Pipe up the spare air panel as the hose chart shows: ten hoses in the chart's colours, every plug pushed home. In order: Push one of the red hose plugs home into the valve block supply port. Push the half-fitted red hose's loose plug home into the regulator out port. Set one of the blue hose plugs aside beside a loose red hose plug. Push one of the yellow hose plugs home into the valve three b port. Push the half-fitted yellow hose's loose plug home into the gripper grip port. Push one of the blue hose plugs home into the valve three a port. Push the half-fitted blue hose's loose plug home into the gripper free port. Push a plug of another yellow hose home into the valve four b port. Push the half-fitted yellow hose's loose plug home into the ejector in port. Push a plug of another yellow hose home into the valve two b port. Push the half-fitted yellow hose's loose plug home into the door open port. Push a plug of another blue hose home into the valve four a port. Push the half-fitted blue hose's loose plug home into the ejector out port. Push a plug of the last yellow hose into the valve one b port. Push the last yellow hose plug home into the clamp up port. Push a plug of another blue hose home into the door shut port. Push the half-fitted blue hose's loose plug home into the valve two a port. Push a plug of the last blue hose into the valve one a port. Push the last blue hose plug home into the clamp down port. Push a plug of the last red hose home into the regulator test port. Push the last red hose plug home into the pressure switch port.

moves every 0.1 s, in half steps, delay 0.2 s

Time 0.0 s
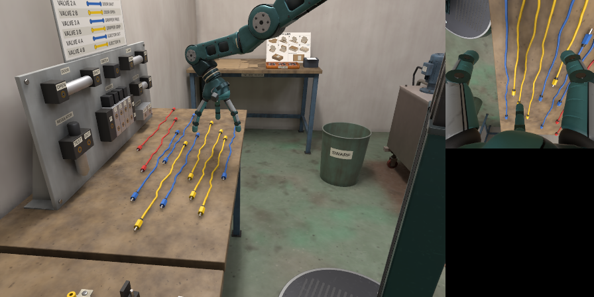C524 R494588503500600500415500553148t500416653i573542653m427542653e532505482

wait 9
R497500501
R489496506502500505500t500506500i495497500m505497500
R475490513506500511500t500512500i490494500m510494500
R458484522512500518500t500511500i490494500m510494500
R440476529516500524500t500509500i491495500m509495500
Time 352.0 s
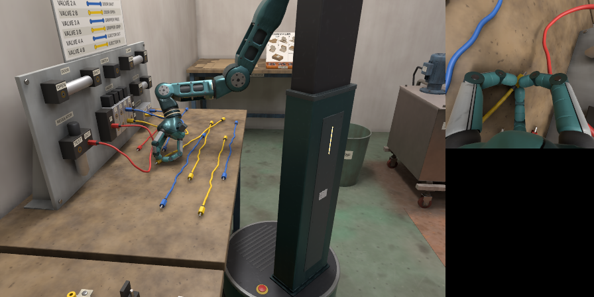C524 R444614487465575444407467514010t500486637i506504637m485509638e512553530

R500488500i500500502
R498496499t500505496
hold
hold
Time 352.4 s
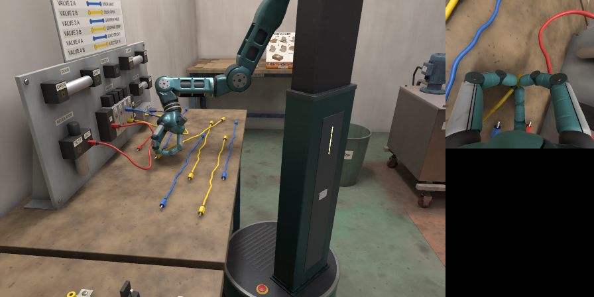C524 R444609487465575444407467514010t500486637i507504639m484509638e513554530

hold
hold
hold
hold
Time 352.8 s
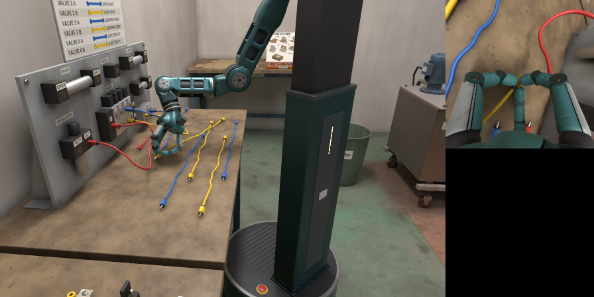C524 R444609487465575444407467513011t500486637i508505640m484509638e513554530

hold
R502492505497502501500
R506484511497504503500
R518480525494512504500
R530480538489518506500
R541480547486522512500
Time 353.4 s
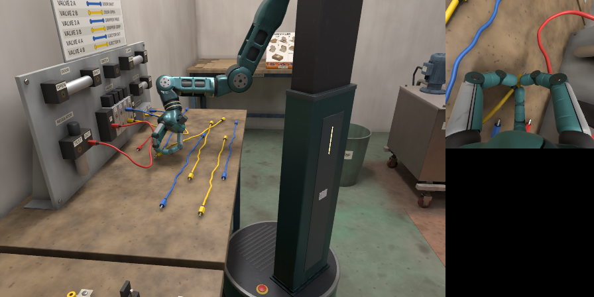C524 R445607488464574443407466515011t500486637i508505640m484509638e515555531

R544480551486526514500
R541476552489530511500
R532472552492532508500
R525470554495532507500
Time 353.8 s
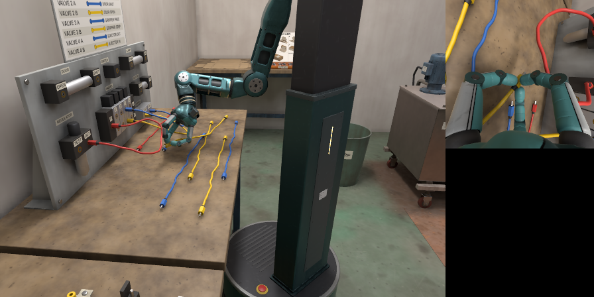C524 R452602498449566444414462533011t500486637i508505640m484509638e532560535

R521472554496534505500
R516472554498536504500
R514470556499534502500
R512470555500534500500
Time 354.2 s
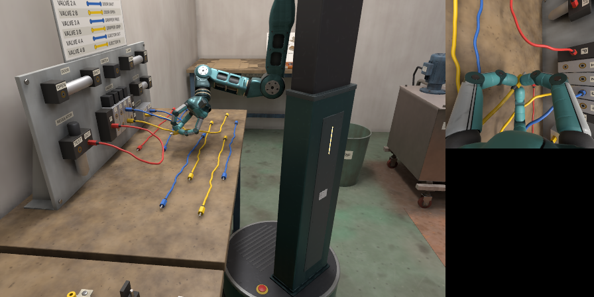C524 R458596510434561456427460555011t500486637i508505640m484509638e548562535

R510470554498536499500
R506468552496534500500
R498468551491532501500
R479472545485526500500
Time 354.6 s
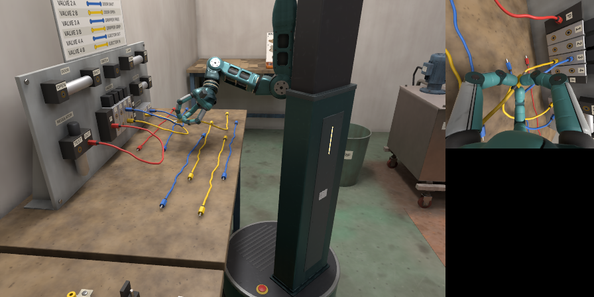C524 R460589522424560474444460573011t500486637i508505640m484509638e556562533

R459474537480520500500
R439480531476514501500
R428486528473510502500
R424492527473508502500
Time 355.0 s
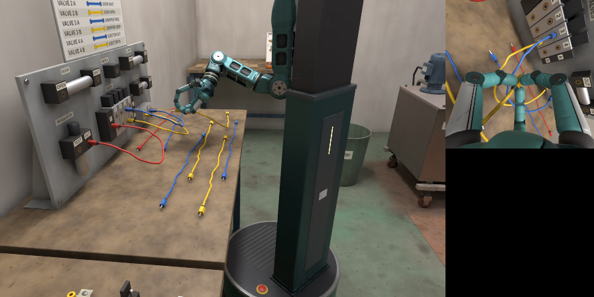C524 R456582533420558484460469586011t500486637i508505640m484509638e553562533

R426498521473510502500
R432506508473512502500
R440514494474512500500
R447524482477514499500
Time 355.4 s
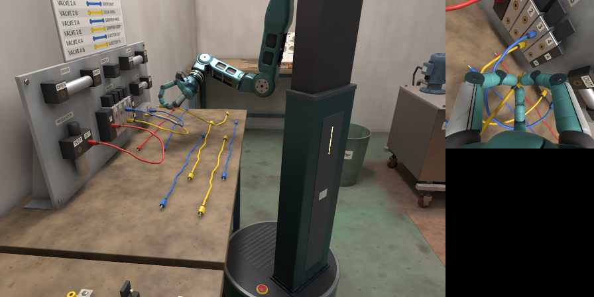C524 R439580538418553478467487593011t500486637i508505640m484509638e539561539

R451532477481514499500
R456534482487510499500
R460528492494506500500
R470520498496502500500
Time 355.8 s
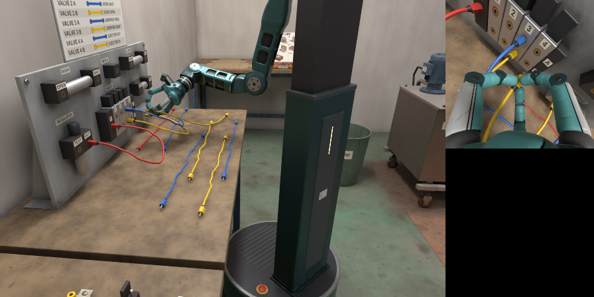C524 R427585535417550477476504597011t500486637i508505640m484509638e532560541

R478512500
hold
hold
hold
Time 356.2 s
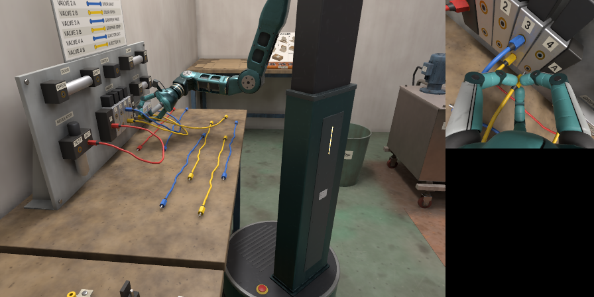C524 R420590534416549477479508597011t500486637i508505640m484509638e527559543

hold
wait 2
R496496498502502501500
R494492498502504501500
R494492498
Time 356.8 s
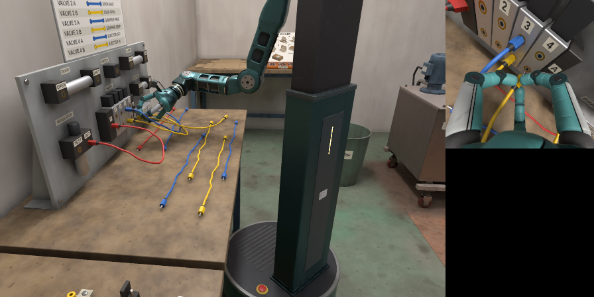C524 R419590534416549477478508597011t500486637i508505640m484509638e526558543

R494496500
R493500501
R493504501
R493504501
